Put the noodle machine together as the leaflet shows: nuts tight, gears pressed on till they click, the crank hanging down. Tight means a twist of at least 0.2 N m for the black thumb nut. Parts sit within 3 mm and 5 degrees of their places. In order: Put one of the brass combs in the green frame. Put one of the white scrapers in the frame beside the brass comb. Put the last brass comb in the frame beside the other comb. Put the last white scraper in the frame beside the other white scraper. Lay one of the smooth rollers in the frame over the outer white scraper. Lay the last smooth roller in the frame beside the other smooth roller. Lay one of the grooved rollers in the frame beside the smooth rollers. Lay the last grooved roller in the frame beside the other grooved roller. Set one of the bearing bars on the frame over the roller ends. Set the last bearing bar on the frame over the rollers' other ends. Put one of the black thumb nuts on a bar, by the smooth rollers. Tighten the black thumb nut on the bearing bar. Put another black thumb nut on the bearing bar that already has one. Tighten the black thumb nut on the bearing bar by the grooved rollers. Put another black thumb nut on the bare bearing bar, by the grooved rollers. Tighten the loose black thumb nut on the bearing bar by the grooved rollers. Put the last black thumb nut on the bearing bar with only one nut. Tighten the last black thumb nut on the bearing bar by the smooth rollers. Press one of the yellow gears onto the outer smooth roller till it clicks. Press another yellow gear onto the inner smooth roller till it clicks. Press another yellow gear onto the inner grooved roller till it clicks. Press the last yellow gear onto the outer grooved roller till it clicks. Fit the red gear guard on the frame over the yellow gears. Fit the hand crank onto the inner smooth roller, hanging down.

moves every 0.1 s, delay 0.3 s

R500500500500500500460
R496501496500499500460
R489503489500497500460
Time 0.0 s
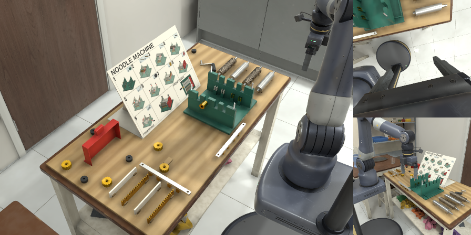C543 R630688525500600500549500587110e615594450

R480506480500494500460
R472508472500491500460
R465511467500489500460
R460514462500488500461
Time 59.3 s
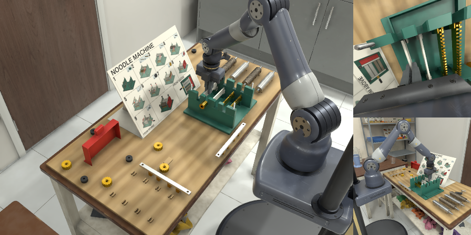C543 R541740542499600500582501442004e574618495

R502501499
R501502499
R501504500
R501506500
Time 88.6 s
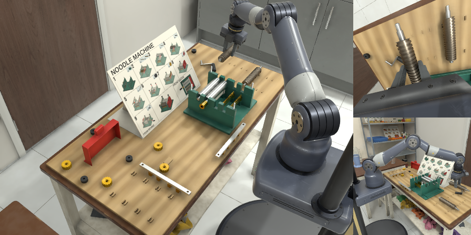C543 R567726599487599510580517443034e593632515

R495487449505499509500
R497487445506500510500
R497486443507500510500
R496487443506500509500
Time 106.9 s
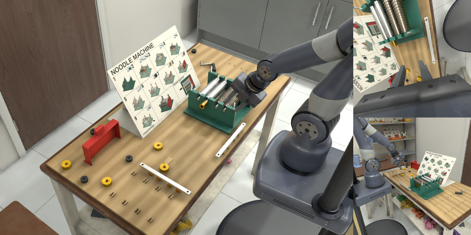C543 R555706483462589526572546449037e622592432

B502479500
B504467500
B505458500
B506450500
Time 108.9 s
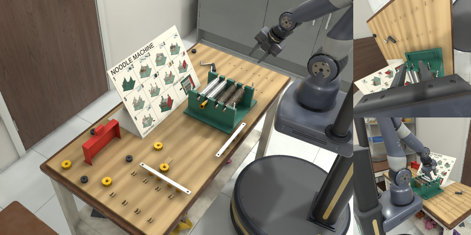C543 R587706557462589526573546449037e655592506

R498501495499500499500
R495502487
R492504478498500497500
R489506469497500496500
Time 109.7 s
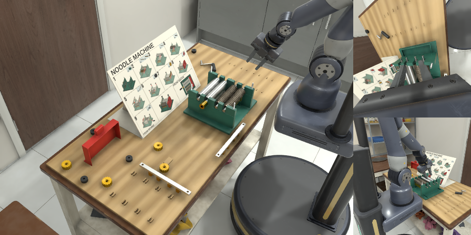C543 R582708543467592522575540448037e654591512

R478511444494500493500
R480511444494500493500
R481511443494500492500
R482512443493500492500
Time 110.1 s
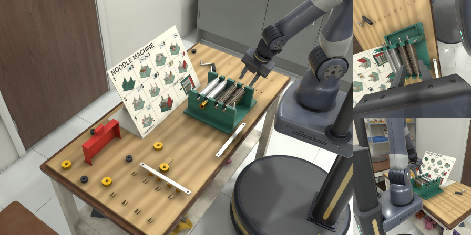C543 R572712519477596516579528445037e639591515

R482517446493501492500
R484524451493501492500
R488533464494500493500
R492539477495500494500
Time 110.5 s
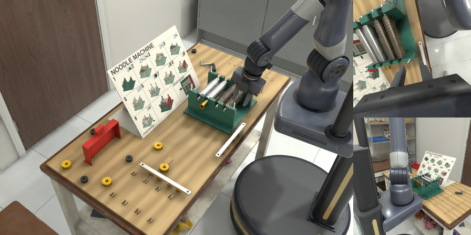C543 R564718494489599509581514443037e620594507

R497537490496500496500
R499531498496500497500
R500522501
R500513501498500499500
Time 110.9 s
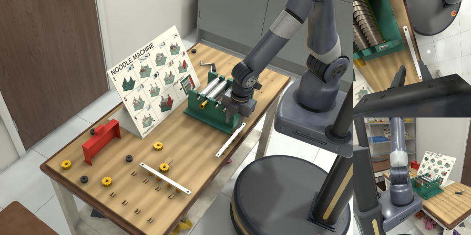C543 R560734483498600503582504442037e601602498

R500506500
hold
hold
hold
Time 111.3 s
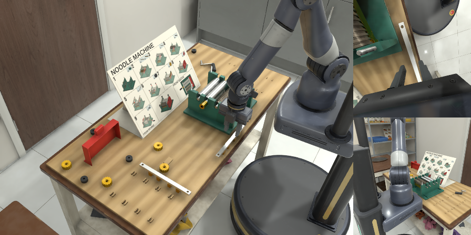C543 R560741483500600500582500442037e595606497

R501499501
hold
R501498501
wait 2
R501500501
hold
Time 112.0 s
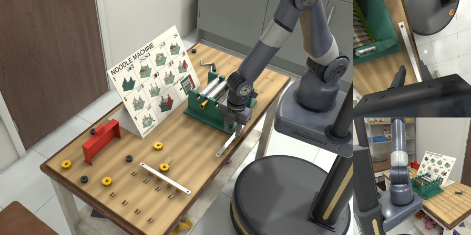C543 R560740483500600500582500442037e595606497

R501501501
R502507501
R503514501
R502518501
R502519501
R502516501
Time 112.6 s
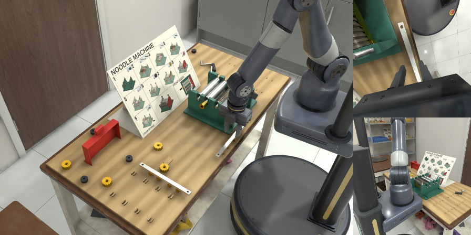C543 R560744483500600500582500442037e593608496

R502511501
R501505501
hold
hold
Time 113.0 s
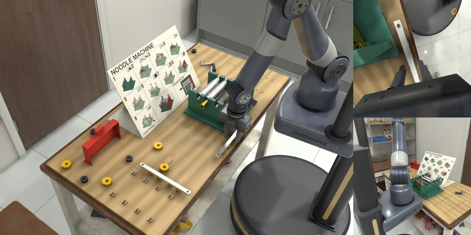C543 R561751483500600500582500442037e587613494

R501499500500500500464
hold
hold
hold
hold
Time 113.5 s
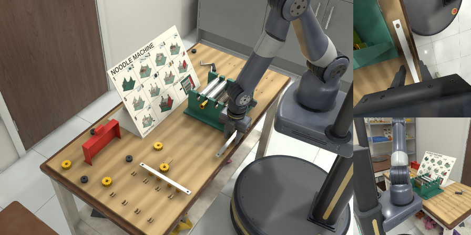C543 R561751483500600500582500442027e587613494

hold
R500497501
R501491500
R501487500
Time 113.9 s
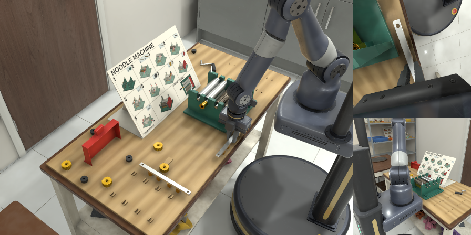C543 R561751483500600500582500442014e587613494

R500487500
R500490500
hold
hold
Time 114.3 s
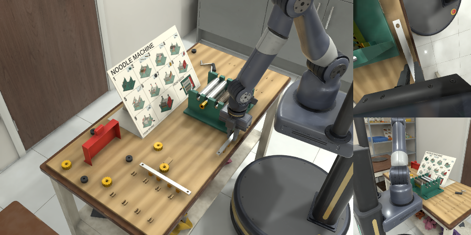C543 R561746483500600500582500442014e590610495

hold
R500499501
hold
R500499501
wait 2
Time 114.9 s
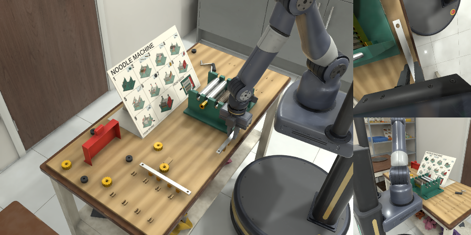C543 R560746483500600500582500442014e591609495

R500490501
R500479501
R501465502
R501455502
R501447501
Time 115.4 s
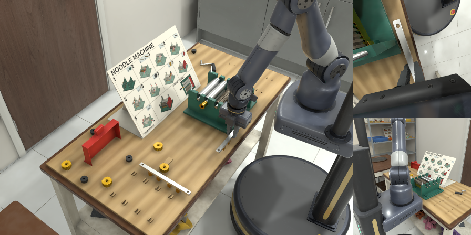C543 R560742483500600500582500442014e594607497

R501444501500499500500
R501447506500496500500
R501453513500491500500
R502467525500483500500
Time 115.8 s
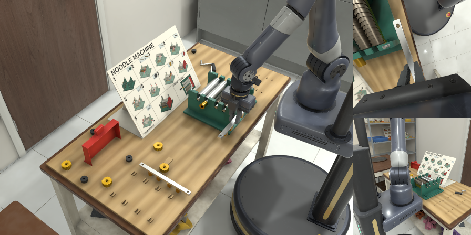C543 R560720484500600500582500443014e612597504

R502481535500475500500
R503495544501469500500
R503505550501466500500
R503510551501465500500
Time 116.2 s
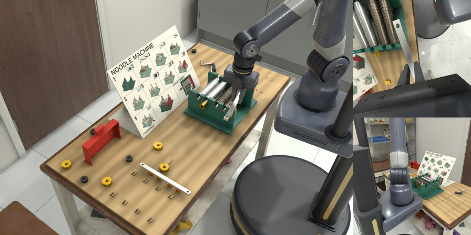C543 R561705494500600499594500465014e624593511

R503512551501465500500
R503513551501465500500
R503513550500466500500
R502513546500469500500
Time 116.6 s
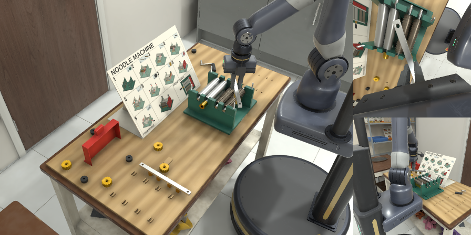C543 R563709515500600500599500516014e624593516

R502512541501472500500
R501510536501475500500
R501508531501479500500
R501507525501483500500
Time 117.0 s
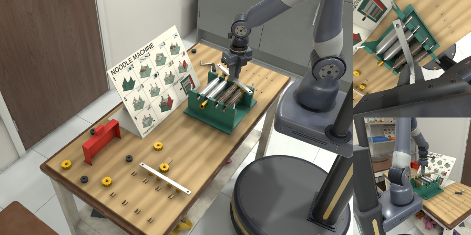C543 R564715535500600499580500559014e620594521

R502505520501486500500
R502503513500491500500
R501501508500495500500
hold
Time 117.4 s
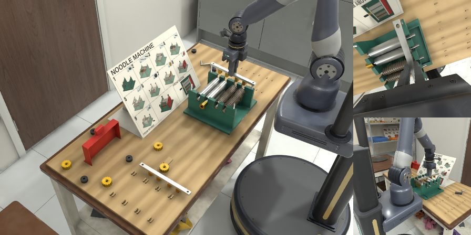C543 R564718546500600500561500579014e616595526

R501499501500499500500
hold
hold
hold
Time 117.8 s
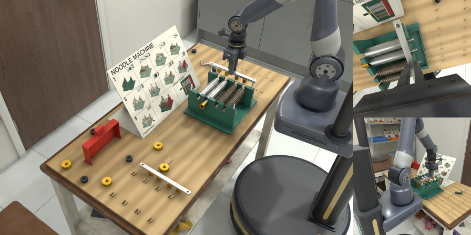C543 R564718548500600500557500582014e615596527

hold
hold
R501499499
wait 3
R500501502
R500502503
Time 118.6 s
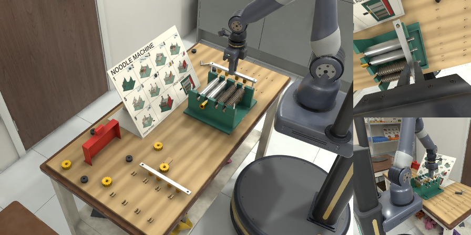C543 R565718548500600500557500582014e615596527

R500503503
R500503501
R501502500
R502501500
R501501501
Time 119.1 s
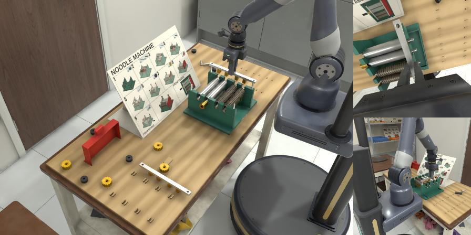C543 R564720549500600500557500582014e614596528

hold
R499500502
R499499501
R500499499
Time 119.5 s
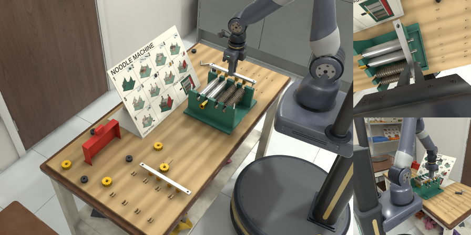C543 R564721549500600500557500582014e613596528

R500500499
R501501500
R502502501
hold
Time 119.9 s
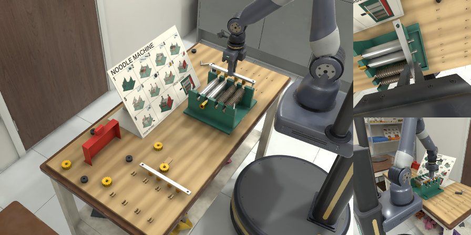C543 R564721549500600500557500582014e613597528

hold
hold
R500500500
R500502500
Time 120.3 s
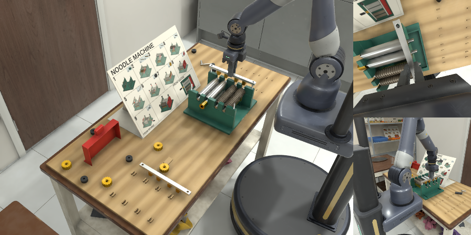C543 R564722549500600500558500582014e613597528

R501503500
R501504500
R501506500
R500507500
R500506500
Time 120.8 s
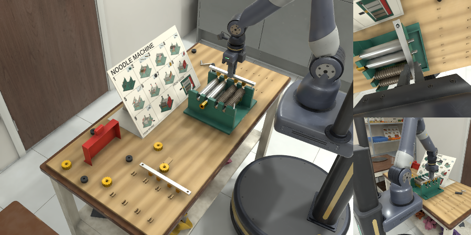C543 R564724549500600500557500582014e611597529

R501506500
R501505500
R501503500
R501501500
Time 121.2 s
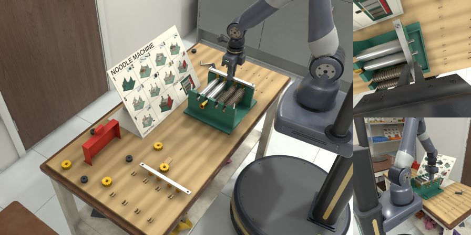C543 R564727549500600500557500582014e609599530

hold
hold
R501501500500500500514
R501501500500500500510
hold
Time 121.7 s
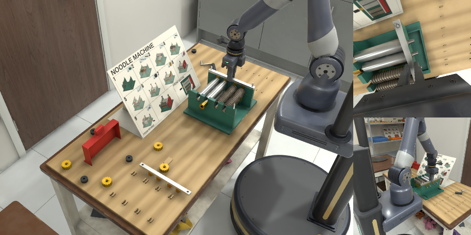C543 R564727549500600500557500582014e608599530

hold
R501494500
R501486501
R500479500
R500476500
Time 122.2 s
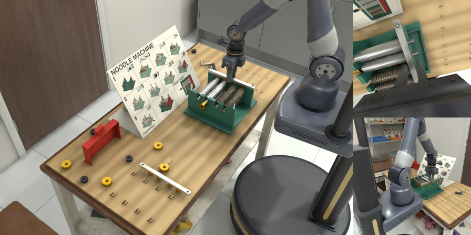C543 R564728549500600500557500582024e608599530

R497480494
R491488484
R484496471500500500512
R478501462
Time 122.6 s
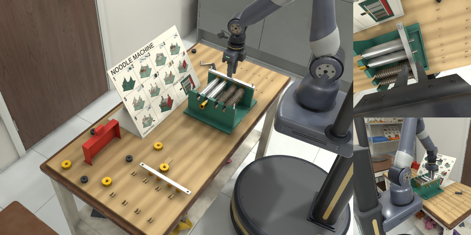C543 R564719549500600500557500582024e615596527

R475504457
R473506454
R471507451
R470509450
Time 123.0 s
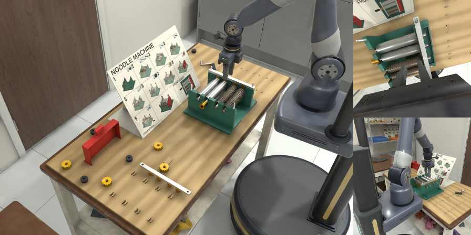C543 R555718533500600501558499582036e611597522

R470510449
R472509450
R473509451
R472509450
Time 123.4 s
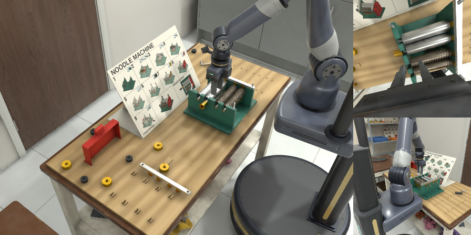C543 R543721514500600501558499582036e599602513

R472508450
R471507450
R471507450
R471508450
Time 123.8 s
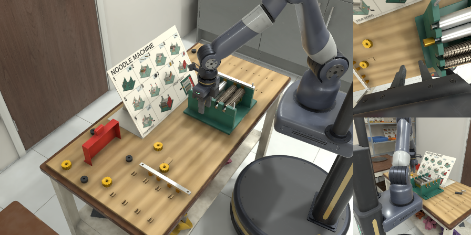C543 R529725489500600501558499582036e589609503

R472509450
R472510450
R472510451
R471510451
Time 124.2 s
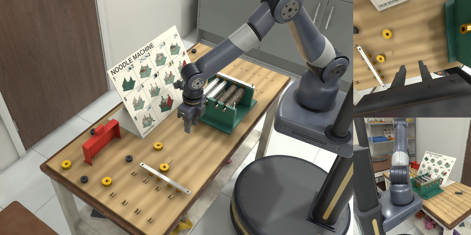C543 R517728470500600501558499582036e579621491

R474510455
R479510463
R484510472
R488511480
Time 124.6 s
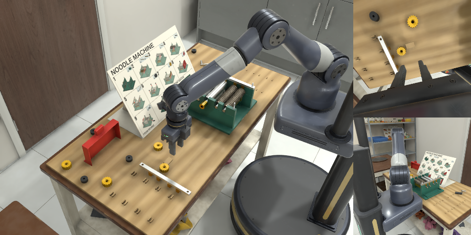C543 R504733448501600501558499582036e571638480

R493511487
R497510494
R500506499
R500502501
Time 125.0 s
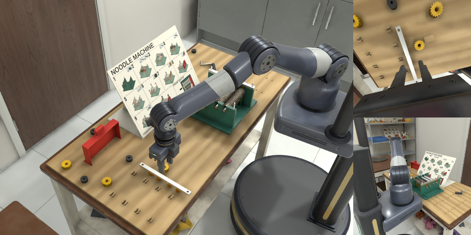C543 R497738437500600501558499582036e567652474

hold
hold
hold
hold
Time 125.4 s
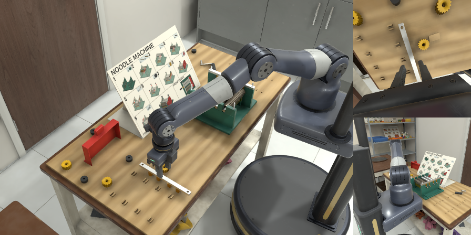C543 R497741436500600500558500582036e567653474

hold
hold
R502498501
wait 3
R501506501500501500500
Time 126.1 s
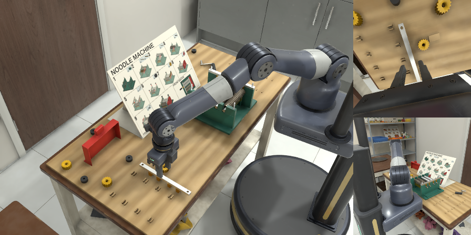C543 R497740436500600500558500582036e567653474

R501513501
R501519501
R502520501
R502517501
R501511501
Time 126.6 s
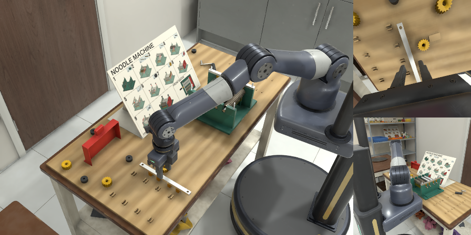C543 R497744436500600500558500581036e566655474

R501504501
hold
R501499500
R501499500500500500465
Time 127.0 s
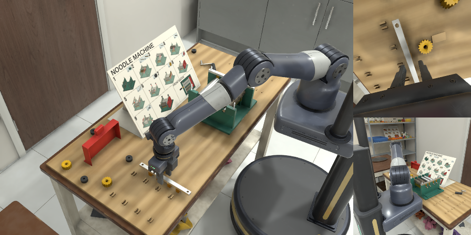C543 R497751436500600500558500581036e565658473

hold
hold
hold
hold
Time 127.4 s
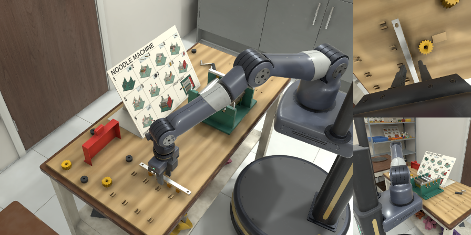C543 R497751436500600500558500581025e565658473

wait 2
R501493501
R501487501
R501484500
R501486500
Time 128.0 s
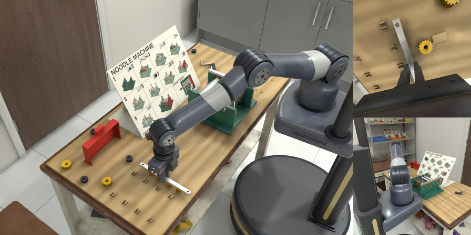C543 R497751436500600500558499581014e565658473

hold
R500496500
hold
hold
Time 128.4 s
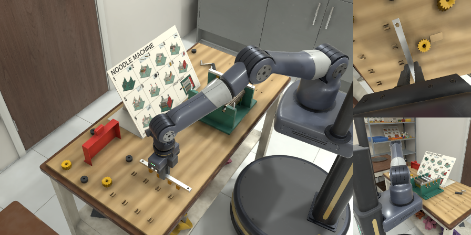C543 R497746436500600500558500581014e566655474

R504496507
R508494514
R512489523
R517486532
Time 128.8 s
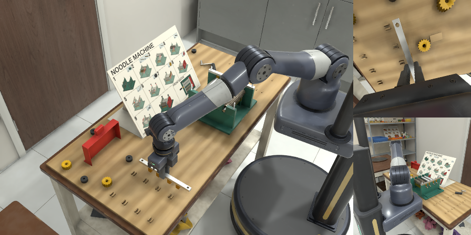C543 R497746436500600500558500581014e566654474

R521482540
R525480546
R527478549
R527478549
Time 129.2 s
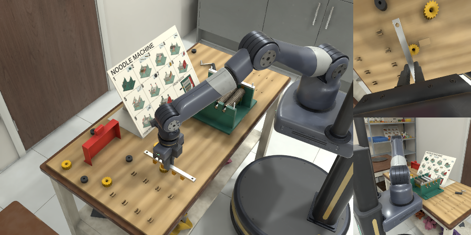C543 R503741448500600500558500581014e570638481

R527478551
R528477551
R528478550
R527480548
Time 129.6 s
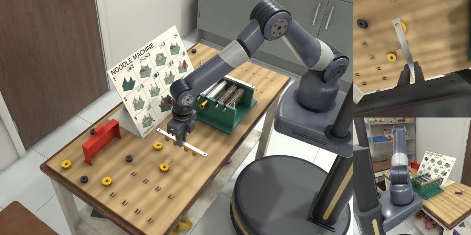C543 R515732469500600500558500581014e579620494

R527480548
R527480547500499500500
R526482543
R523484538
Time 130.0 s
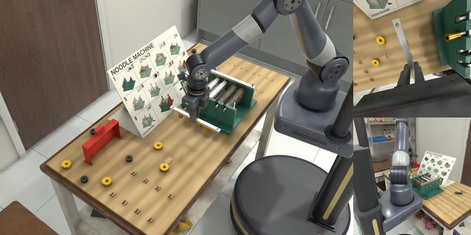C543 R527724490500600500558500581014e591608505

R520488533
R518491530
R514497524
R509502518
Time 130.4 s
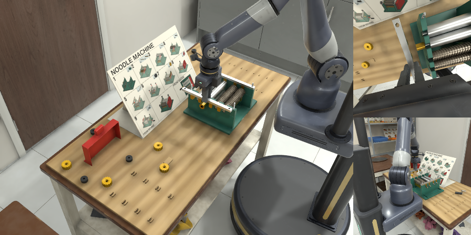C543 R537717508499600500558501582014e601601513

R505505510
R501506504
hold
R501500500
